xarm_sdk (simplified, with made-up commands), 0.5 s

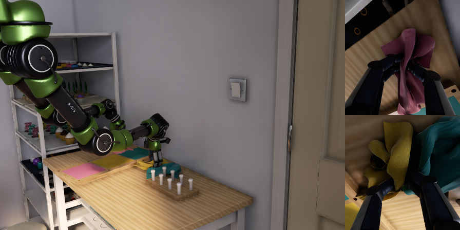R 650 -19 801, 6 0 -100, -15 -99 -1, 0, tips 0 -8 145, 12 5 146, -12 2 146. L 682 427 802, -1 16 -99, 81 -58 -10, 0, tips 0 8 144, 12 -5 146, -12 -5 146. Base. Camera -204 -1303 1383, 59 78 -21, 80 -60 -3
right.set_servo_cartesian([650.5, -18.7, 801.5, -179.3, -3.6, -8.5])
right.set_gripper_position(0)
right.move_thumb(0.0, -8.0, 145.4)
right.move_index(11.5, 4.7, 146.0)
right.move_middle(-11.5, 2.1, 146.0)
left.set_servo_cartesian([682.2, 427.1, 801.5, -174.3, -7.1, 53.9])
left.set_gripper_position(0)
left.move_thumb(0.0, 8.4, 144.1)
left.move_index(11.5, -4.7, 145.7)
left.move_middle(-11.5, -5.2, 146.3)
base.move(0.0, 0.0, 0.0)

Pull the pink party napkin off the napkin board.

right.set_servo_cartesian([652.1, -28.2, 800.7, -179.5, -3.6, -8.4])
right.move_thumb(0.0, 25.7, 122.7)
right.move_index(11.5, -19.0, 131.1)
right.move_middle(-11.5, -20.4, 131.4)
left.set_servo_cartesian([683.4, 437.3, 801.3, -174.0, -7.9, 54.2])
left.move_thumb(0.0, -22.7, 123.6)
left.move_index(11.5, 19.0, 131.4)
left.move_middle(-11.5, 19.8, 131.5)
base.move(0.1, -0.1, 0.0)
